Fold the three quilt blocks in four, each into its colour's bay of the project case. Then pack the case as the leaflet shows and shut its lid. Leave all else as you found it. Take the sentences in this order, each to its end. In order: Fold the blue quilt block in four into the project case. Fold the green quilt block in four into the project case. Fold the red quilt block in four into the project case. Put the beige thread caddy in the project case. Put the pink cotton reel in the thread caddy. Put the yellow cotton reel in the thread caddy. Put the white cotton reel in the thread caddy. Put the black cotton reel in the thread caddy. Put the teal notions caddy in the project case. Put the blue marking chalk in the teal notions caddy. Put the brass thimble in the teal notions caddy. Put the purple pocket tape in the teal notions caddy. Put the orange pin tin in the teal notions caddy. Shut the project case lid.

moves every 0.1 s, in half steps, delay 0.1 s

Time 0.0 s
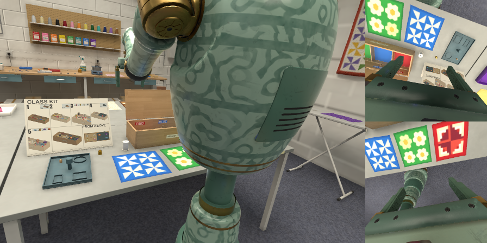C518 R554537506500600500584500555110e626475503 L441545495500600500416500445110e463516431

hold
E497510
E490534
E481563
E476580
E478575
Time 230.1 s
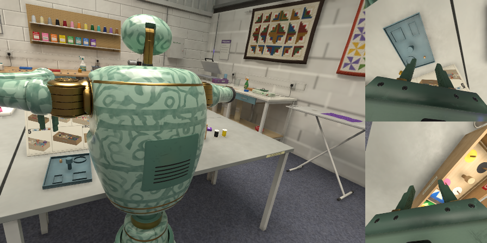C518 R496597541500600500402500521059e567546524 L364595456500600500401500512049e344540386

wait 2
L498500499502498501500
L493504502504496499500
L485510506507494498500
L478514509511490499500
L469516511516486501500
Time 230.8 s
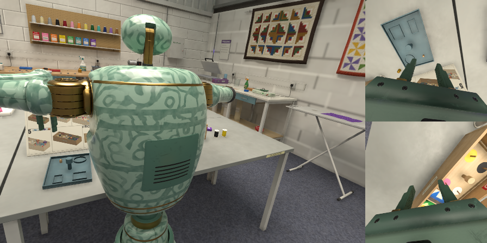C518 R496597541500600500402500521059e567546524 L361596456500600504400500508049e344540384

L460518512520484503500
L447520512524484504500
L433522511527484507500
L420520506530484512500
L407516500531484519500
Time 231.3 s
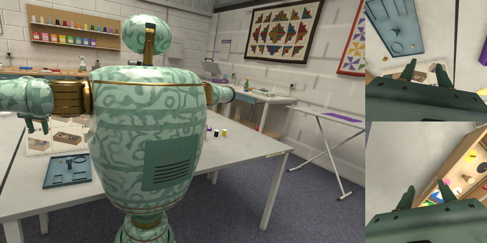C518 R496597541500600500402500521059e567546524 L347602460494597524400496493049e345543376

L395510492534486524500
L386504480534490531500
L379494465531494538500
L377484452528500543500
L381474439523508550500
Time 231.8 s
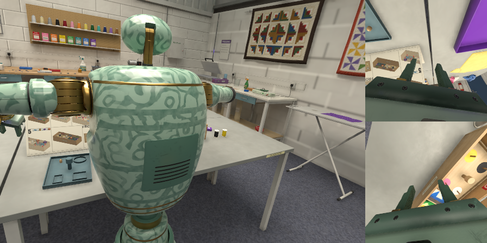C518 R496597541500600500402500521059e567546524 L318603455468582548405474480049e350543361

L392464427517516555500
L406458417510522558500
L418460406502528558500e536462451
L429472393490532554500e533454460
L439484380479534550500
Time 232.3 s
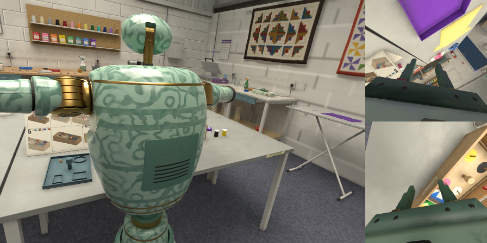C518 R496597541500600500402500521059e567546524 L292594434445554564426433493049e359536346

L451494371469536542500
L464500363461540533500e520450490
L483502359456542525500
L498500356451544515500
L511494356447542507500
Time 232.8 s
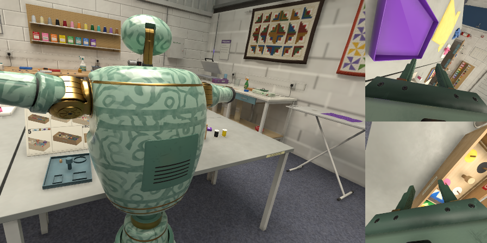C518 R496597541500600500402500521059e567546524 L282594398451559565457419541049e366523341

L521488357446540498500
L529478360448536491500
L532468367448532484500
L536458377450526481500
L536450390454520480500
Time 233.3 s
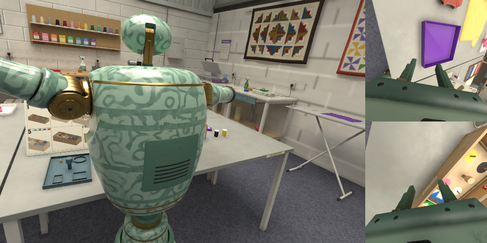C518 R496597541500600500402500521059e567546524 L289588361474587542475452584049e368510345

L534444402458516479500e498470525
L530444417463512479500e497476522
L528446431469506481500e496478524
L522448446474504485500e496482524
L517456462479502488500e497486520
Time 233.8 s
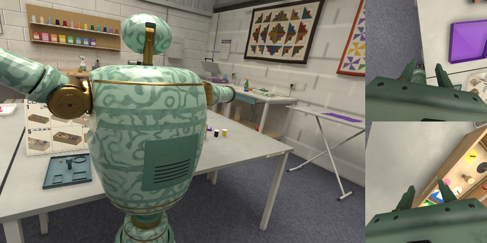C518 R496597541500600500402500521059e567546524 L297573337494599511480488597049e367501352

L513466473484502490500
L510478482490500492500
L505488491495500496500
hold
hold
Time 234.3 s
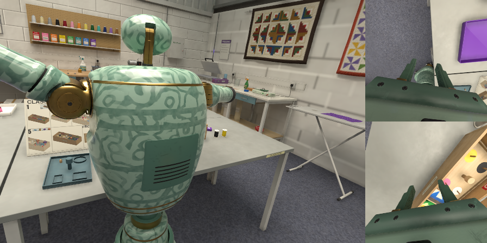C518 R496597541500600500402500521059e567546524 L300566332500600500481500598049e367498355

hold
B500500497
B500500490
B500501481
B500501473
B500501465
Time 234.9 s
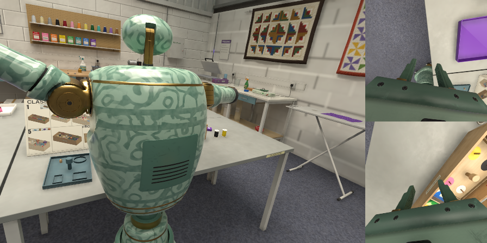C518 R501597540500600500403500524059e570546521 L296566339500600500485500599049e365498359

B500501457
B500501449
B500501442
B500502436
B500502431
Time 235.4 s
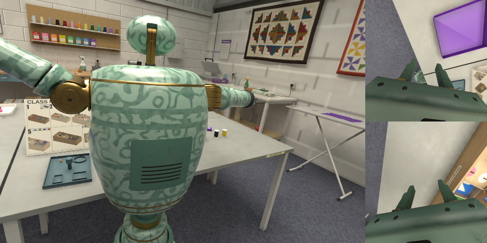C518 R523597534500600500409500542059e586546504 L286567374500600500503500600049e357498379

B501502426
B501502422
B500502419
B500502417
B500502416
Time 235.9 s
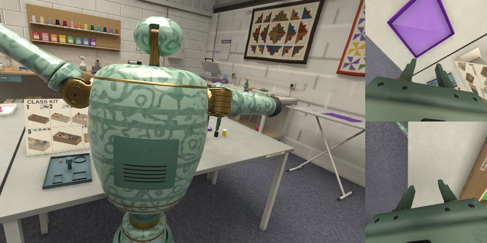C518 R555597517500600500425500566059e606546471 L281567430500600500531500595049e352498414

B500502416
B500502417
B500502419
B501502421
B501502425
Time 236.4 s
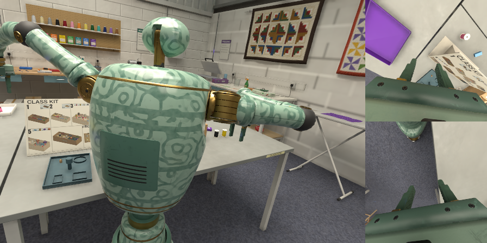C518 R582597489500600500448500585059e617546430 L295567489500600500559500581049e357498453

B500502429
B500501434
B500501440
B500501446
B500502453
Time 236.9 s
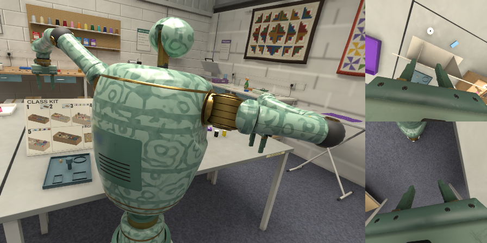C518 R597597462500600500471500596059e616546394 L319566532500600500577500564049e371498483

B500501461
B500501470
B500501478
B500500486
hold
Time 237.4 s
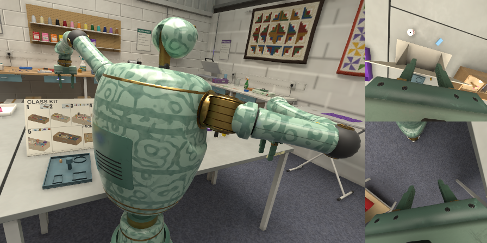C518 R602597447500600500482500598059e612546376 L334566551500600500584500555049e380498497

hold
hold
hold
B498502500
B492507500
B484513501
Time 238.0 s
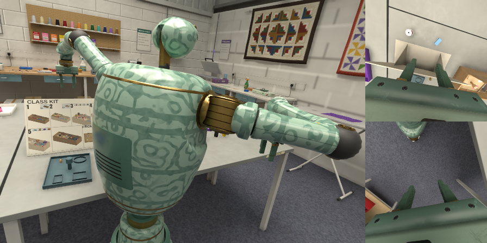C518 R602597447500600500483500598059e611546375 L334566551500600500584500554049e381498498

B477518502
B472523502
B469526501
B469526501
B470524502
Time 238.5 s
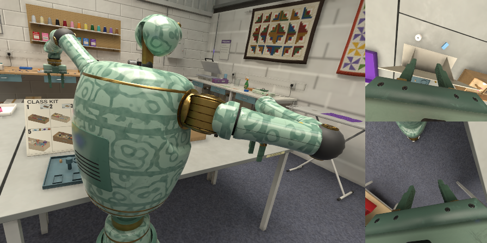C518 R586597443500600500482500598059e596546371 L318566546500600500584500555049e365498493

B474522502
B479517501
B486511500
hold
hold
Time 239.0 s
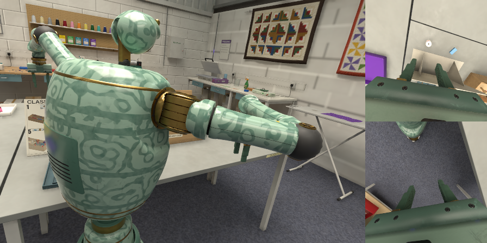C518 R570597439501600500482500598059e581546367 L302567541500600500584500555049e350498488

hold
hold
hold
hold
hold
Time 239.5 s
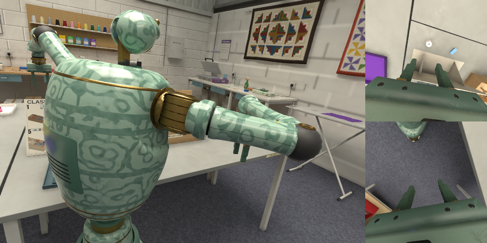C518 R570597439500600500482500598059e581546367 L302567541500600500584500555049e349498488

hold
hold
L500502500500500500505
L503518503
L506536508
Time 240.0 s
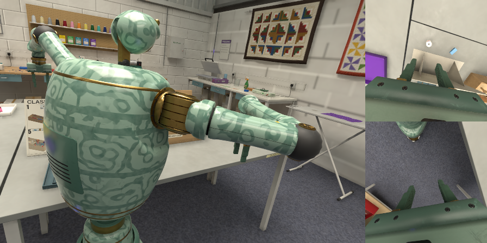C518 R570597439500600500482500598059e581546367 L302567541500600500584500555054e349498488

L509560514
L511578518
L509584514
L508584507500500500503
L503584503
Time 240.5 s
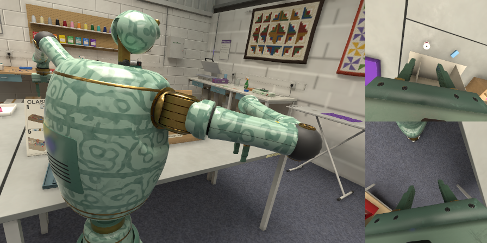C518 R570597439500600500482500598059e581546367 L304583544500600499584500555054e347505491

L502586501
L500586500
L500586500
L500586500
L499582502502500501503
